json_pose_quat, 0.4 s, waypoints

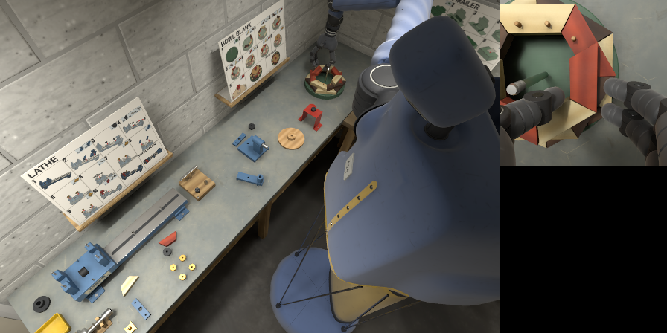R 90 -1054 957, 9 12 -99, 81 -59 0, 41, tips 0 -32 177, 15 31 178, -15 31 178. Base. Camera 370 380 2106, 4 -53 -84, -100 -8 0
{"arm": {"position": [0.090, -1.054, 0.957], "rotation": [0.034, -0.888, -0.452, -0.069], "gripper": 0.041, "thumb": [0.000, -0.032, 0.177], "index": [0.015, 0.031, 0.178], "middle": [-0.015, 0.031, 0.178]}, "base": [0.000, 0.000, 0.000]}

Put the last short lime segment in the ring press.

{"arm": {"position": [0.103, -1.035, 1.001], "rotation": [0.030, -0.869, -0.489, -0.070]}}
